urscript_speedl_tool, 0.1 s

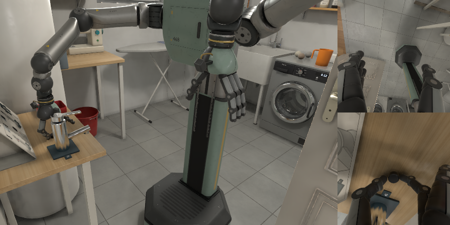R -484 555 873, 0 100 0, 36 0 93, 27, tips 0 -24 145, 23 99 132, 0 20 146, -23 102 129. L 126 241 556, 0 100 0, -73 0 69, 126, tips 0 76 145, 23 -74 147, 0 -74 147, -23 -74 147. Base. Camera 573, 2 44 90, 100 -5 0

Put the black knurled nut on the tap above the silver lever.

speedl(in_tool([0.000, 0.000, 0.000, 0.00, 0.00, 0.00]), a=5) # right
rq_move(243) # right
set_thumb([0.000, 0.139, -0.049]) # right
set_index([0.000, -0.032, 0.020]) # right
set_middle([0.000, -0.195, -0.079]) # right
set_ring([0.000, -0.058, 0.049]) # right
speedl(in_tool([0.000, 0.000, 0.000, 0.00, 0.00, 0.00]), a=5) # left
rq_move(0) # left
set_thumb([0.000, 0.000, 0.000]) # left
set_index([0.000, 0.000, 0.000]) # left
set_middle([0.000, 0.000, 0.000]) # left
set_ring([0.000, 0.000, 0.000]) # left
set_base([0.000, 0.000, 0.00])
